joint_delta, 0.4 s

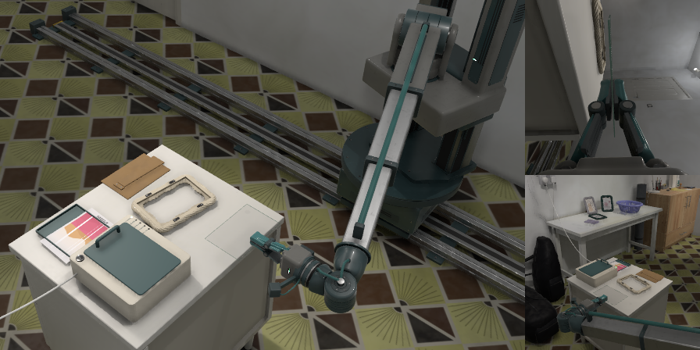R joints -37 80 246 228 -86 -108 11, 855 340 45, 32 -95 0, 0 -1 100, 1. Torso joints 268. Base. Camera 1433 1148 1128, -43 -61 -66, -84 54 5

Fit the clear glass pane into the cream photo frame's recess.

R500507499499495499492499
